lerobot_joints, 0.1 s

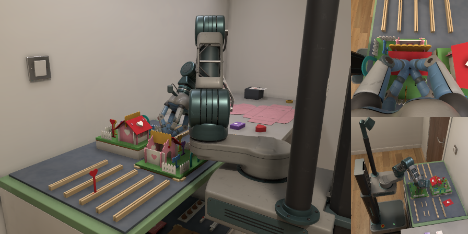R joints -15 76 29 108 -57 69 33, 449 -80 117, 0 62 -79, 72 -55 -43, 6, tips 0 -11 155, 12 0 156, 0 14 156, -12 0 156. Torso joints 596. Base. Camera -152 761 470, 54 -80 -27, -83 -56 0
{"j1.pos": -14.8, "j2.pos": 76.0, "j3.pos": 28.7, "j4.pos": 107.5, "j5.pos": -57.0, "j6.pos": 69.1, "j7.pos": 32.5, "grip.pos": 4, "thumb_x.pos": 0.0, "thumb_y.pos": -11.2, "thumb_z.pos": 155.1, "index_x.pos": 12.1, "index_y.pos": 0.0, "index_z.pos": 155.9, "middle_x.pos": 0.0, "middle_y.pos": 14.0, "middle_z.pos": 155.9, "ring_x.pos": -12.3, "ring_y.pos": 0.0, "ring_z.pos": 155.8, "t1.pos": 595.6, "forward.pos": 0.0, "left.pos": 0.0, "turn_left.pos": 0.0}

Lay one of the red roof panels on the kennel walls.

{"j1.pos": -15.5, "j2.pos": 76.4, "j3.pos": 29.0, "j4.pos": 107.8, "j5.pos": -56.0, "j6.pos": 68.6, "j7.pos": 31.7, "grip.pos": 0, "thumb_x.pos": 0.0, "thumb_y.pos": 13.7, "thumb_z.pos": 137.1, "index_x.pos": -26.9, "index_y.pos": 0.0, "index_z.pos": 122.9, "middle_x.pos": 0.0, "middle_y.pos": -24.3, "middle_z.pos": 123.7, "ring_x.pos": 26.7, "ring_y.pos": 0.0, "ring_z.pos": 122.7, "t1.pos": 595.6, "forward.pos": 0.0, "left.pos": 0.0, "turn_left.pos": 0.0}
